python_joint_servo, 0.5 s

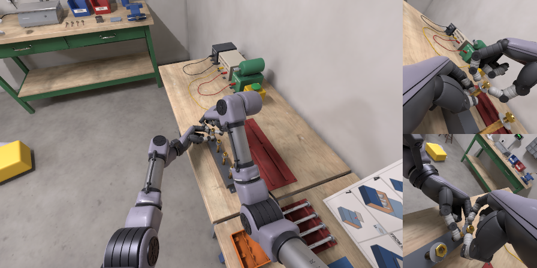R joints 45 -3 81 17 -94 -28, 663 -188 897, 1 -1 -100, 82 58 0, 13, tips 15 27 109, 23 66 110, 5 44 74, -11 40 66, -27 38 59. L joints 51 -19 35 71 -51 -3, 660 -184 870, -24 -96 -16, -97 25 0, 3, tips 16 -38 124, 21 -56 125, 5 -57 125, -12 -43 55, -28 -40 51. Torso joints 350. Base. Head -16 52. Camera 233 -20 1457, 60 -17 -78, -27 -96 0
right.servo_j([0.788, -0.055, 1.416, 0.295, -1.641, -0.484])
right.gripper.move(0.013)
right.move_thumb(0.015, 0.027, 0.109)
right.move_index(0.023, 0.066, 0.110)
right.move_middle(0.005, 0.044, 0.074)
right.move_ring(-0.011, 0.040, 0.066)
right.move_little(-0.027, 0.038, 0.059)
left.servo_j([0.893, -0.332, 0.603, 1.239, -0.895, -0.056])
left.gripper.move(0.003)
left.move_thumb(0.016, -0.038, 0.124)
left.move_index(0.021, -0.056, 0.125)
left.move_middle(0.005, -0.057, 0.125)
left.move_ring(-0.012, -0.043, 0.055)
left.move_little(-0.028, -0.040, 0.051)
torso.move(0.350)
base.move(0.000, 0.000, 0.000)
head.move(-0.273, 0.902)

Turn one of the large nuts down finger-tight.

right.servo_j([1.079, 0.034, 0.894, 0.695, -1.847, -1.268])
right.move_index(0.022, 0.066, 0.110)
left.servo_j([0.880, -0.334, 0.625, 1.225, -0.900, -0.039])
left.gripper.move(0.000)
left.move_thumb(0.022, -0.072, 0.108)
left.move_index(0.020, -0.039, 0.117)
left.move_middle(0.005, -0.037, 0.113)
left.move_ring(-0.012, -0.043, 0.056)
